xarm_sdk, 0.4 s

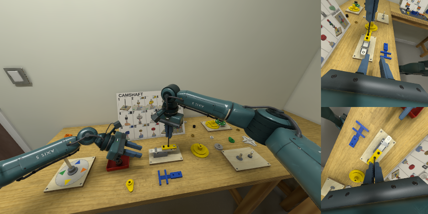R 511 -46 963, -1 0 -100, 53 85 0, 4. L 452 91 923, 11 -84 -53, -99 -14 0, 30. Base. Camera 121 -1 1315, 89 -1 -46, -1 -100 0
right.set_servo_cartesian([511.4, -45.7, 963.5, -179.8, -0.3, 148.2])
right.set_gripper_position(34)
left.set_servo_cartesian([452.1, 90.6, 923.2, 179.8, -58.2, -82.0])
left.set_gripper_position(230)
base.move(0.0, 0.0, 0.0)

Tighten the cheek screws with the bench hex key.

right.set_servo_cartesian([511.2, -45.5, 960.3, -179.8, -0.3, 148.2])
right.set_gripper_position(3)
base.move(0.0, 0.1, 0.0)
